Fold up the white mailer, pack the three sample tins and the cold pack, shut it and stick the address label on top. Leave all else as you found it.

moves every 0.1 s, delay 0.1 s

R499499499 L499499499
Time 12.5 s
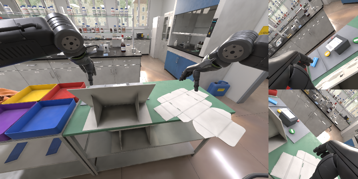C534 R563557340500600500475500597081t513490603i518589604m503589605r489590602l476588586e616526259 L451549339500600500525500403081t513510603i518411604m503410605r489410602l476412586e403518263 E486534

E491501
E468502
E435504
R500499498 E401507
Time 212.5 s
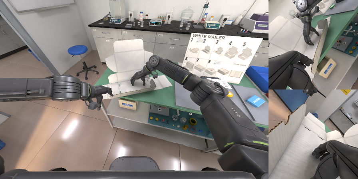C548 R506616361500600500400500502067t513500604i517579606m504579605r489579602l477577591e573572303 L463595311500600500453500412081t513511603i517414605m503411605r489410602l476413586e381537267 E500548

R501510499
Rt500501500
R501511499
hold
hold
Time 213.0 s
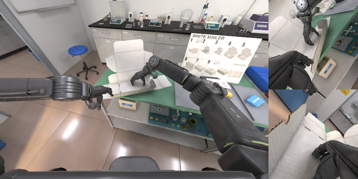C548 R506616362499600500400499502067t512499604i517578606m503578605r489579602l477577591e572572304 L463595311500600500453500412081t513511603i517414605m503411605r489410602l476413586e381537268 E500548

Rt500502501i501501500
Rm500501502
Rt500503501
Ri501501499
Ri501501499
Ri500501500
Rt501504500i499500500
Rm500502501
Rt501505500m500503502
hold
R502511499
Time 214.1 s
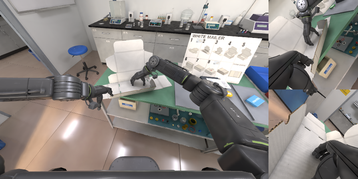C548 R506616362499600501400499502067t513499604i517578605m504578605r489579602l477578591e572572304 L463595311500600500453500412081t513511603i517414605m503411605r489410602l476413586e381537268 E500548

hold
Rt500505501m499502502
Rm499502502
hold
Rt501505501
hold
hold
Rt501506501
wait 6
Rt501506500
hold
hold
hold
hold
hold
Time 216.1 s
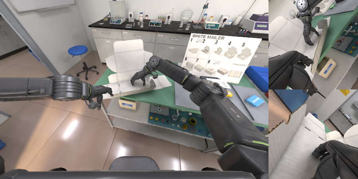C548 R506616362499600501400499501066t513500605i517578605m504579605r489579602l477579590e572572304 L463595311500600500453500412081t513511603i517414605m503411605r489410602l476413586e381537268 E500548

hold
hold
hold
hold
Rt501507501
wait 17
Rt502507501
hold
hold
hold
hold
hold
hold
Rm500501501
hold
hold
hold
Rt501508501m499501502
hold
hold
hold
hold
hold
hold
hold
hold
hold
hold
hold
Rm499500502
hold
hold
hold
hold
Rt502508500
hold
hold
hold
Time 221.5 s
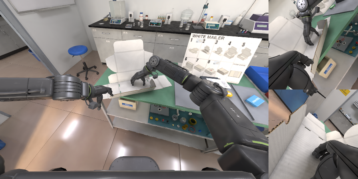C548 R506616362499600501400499501066t513500604i517578605m503579605r489579602l477579590e572572304 L463595311500600500453500412081t513511603i517414605m503411605r489410602l476413586e381537268 E500548

hold
hold
hold
Rm500500501
hold
hold
Rt501508501
hold
hold
hold
Rt501508501
Rm499500502
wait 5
Rm499499502
hold
hold
hold
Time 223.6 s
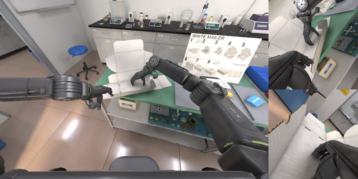C548 R506616362499600501400499501066t513500604i517578605m503579605r489579602l477579590e572572304 L463595311500600500453500412081t513511603i517414605m503411605r489410602l476413586e381537268 E500548

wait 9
Rt502509501
hold
hold
hold
Rm500499501
hold
hold
hold
R501512499t501509501
hold
R501511499
hold
hold
Rt501508501
Rm499499502
hold
hold
hold
hold
hold
Rm499500502
hold
hold
Rt501507500
hold
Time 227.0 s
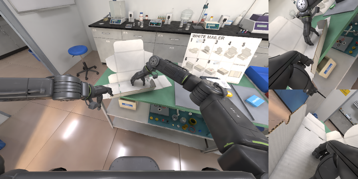C548 R506616362499600501400499501066t513500604i517578605m503579605r489579602l477579590e572572304 L463595311500600500453500412081t513511603i517414605m503411605r489410602l476413586e381537268 E500548

hold
Rm500500502
hold
hold
hold
Rm499500501
hold
hold
hold
hold
hold
hold
Rt501508501
hold
hold
hold
hold
hold
hold
Rm500500502
hold
Rt501508501
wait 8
Rt501507501m499499502
hold
hold
hold
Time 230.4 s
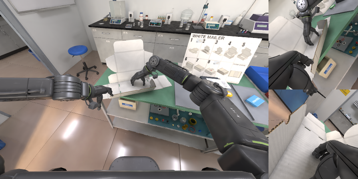C548 R506616362499600501400499501066t513500605i517578605m503579605r489579602l477579590e572572304 L463595311500600500453500412081t513511603i517414605m503411605r489410602l476413586e381537268 E500548

hold
Rm499500501
hold
hold
hold
hold
Rt501507500
hold
hold
Rt501506501
Rm500500502
hold
Rt501507501
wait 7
Rt500506500
hold
hold
Rm499501502
hold
hold
hold
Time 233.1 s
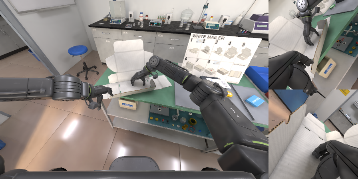C548 R506616362499600501400499502066t513500604i517578605m503579605r489579602l477579590e572572304 L463595311500600500453500412081t513511603i517414605m503411605r489410602l476413586e381537268 E500548

hold
Rt501506501
hold
hold
hold
hold
hold
hold
Rm500501501
Rt501507501
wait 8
Rt500506500
hold
Rm499501502
Rt500506501
hold
hold
hold
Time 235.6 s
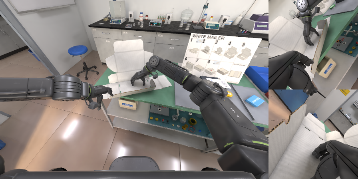C548 R506616362499600501400499502066t512500605i517578605m503579605r489579602l477579590e572572304 L463595311500600500453500412081t513511603i517414605m503411605r489410602l476413586e381537268 E500548

hold
hold
hold
hold
hold
hold
hold
hold
hold
hold
hold
hold
hold
hold
Rt501505500m500501501
hold
hold
hold
hold
hold
Rt501506501
Rm499501502
hold
hold
hold
hold
hold
hold
hold
Rt501506501
Rt501507501
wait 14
Rt501506501
hold
hold
Rm500502502
hold
hold
hold
Rt500505500
hold
hold
hold
hold
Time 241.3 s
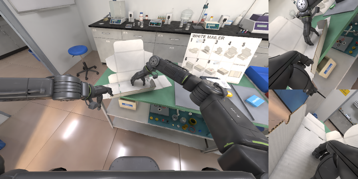C548 R506616362499600501400499502066t513500605i517578605m503579605r489579602l477579590e572572304 L463595311500600500453500412081t513511603i517414605m503411605r489410602l476413586e381537268 E500548

hold
Rm499502501
hold
hold
hold
hold
hold
hold
hold
hold
hold
hold
Rm500501502
Rt501506501
hold
hold
hold
hold
Rm499501501
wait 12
Rt501505501
Rt501505500
hold
Rm500502502
hold
hold
hold
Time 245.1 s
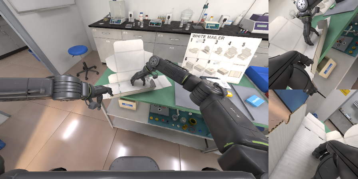C548 R506616362499600501400499502066t513500604i517578605m504579605r489579602l477579590e572572304 L463595311500600500453500412081t513511603i517414605m503411605r489410602l476413586e381537268 E500548

hold
hold
Rt500506501
hold
hold
hold
Rt501507501m499501502
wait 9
Rt501506500m499501501
hold
hold
hold
hold
Rt501507501
hold
hold
hold
Rt501508501
hold
Rm500501502
hold
hold
hold
hold
hold
hold
Rm499500502
Rm499500501
hold
hold
hold
hold
hold
hold
Rm500500502
hold
hold
Rt501507501
hold
hold
hold
hold
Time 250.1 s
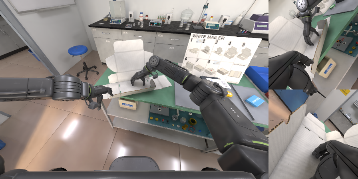C548 R506616362499600501400499502066t513500604i517578605m504579605r489579602l477579590e572572304 L463595311500600500453500412081t513511603i517414605m503411605r489410602l476413586e381537268 E500548

hold
hold
hold
Rt501506500
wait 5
Rm499500501
Rt500506501
hold
Rt500507501
hold
Rt501507501
hold
Rm500500502
hold
hold
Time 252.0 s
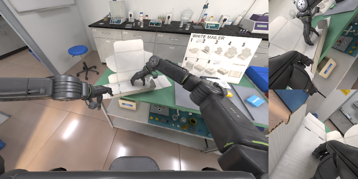C548 R506616362499600501400499502066t513500604i517578605m503579605r489579602l477579590e572572304 L463595311500600500453500412081t513511603i517414605m503411605r489410602l476413586e381537268 E500548

hold
hold
hold
hold
hold
hold
Rt501506500
hold
hold
hold
hold
hold
hold
hold
hold
Rt501507501m499501502
hold
hold
Rt501508501
hold
hold
hold
hold
hold
Rm500500501
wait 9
Rm499500502
hold
hold
hold
hold
